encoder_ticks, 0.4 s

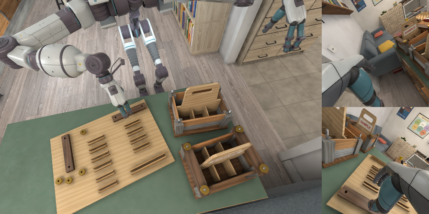R joints 122 71 -89 134 54 -71 65, 635 -242 844, 0 0 -100, 100 8 0, 55, tips 21 21 153, 33 96 154, 9 96 155. L joints 82 72 -13 110 72 -93 24, 679 499 1047, 0 0 -100, -100 -1 0, 119, tips 21 14 152, 30 -130 154, 6 -130 154. Torso joints 282. Camera 1088 -155 1523, -49 11 -86, 34 94 -7
3435,2851,1038,3570,2665,1242,2784,55,21,21,153,33,96,154,9,96,155,2985,2865,1898,3305,2862,989,2317,119,21,14,152,30,-130,154,6,-130,154,282

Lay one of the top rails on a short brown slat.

3384,2918,1022,3573,2629,1313,2741,55,21,21,153,33,95,154,9,96,155,2986,2864,1897,3305,2861,988,2317,119,21,14,152,30,-130,154,6,-130,154,282
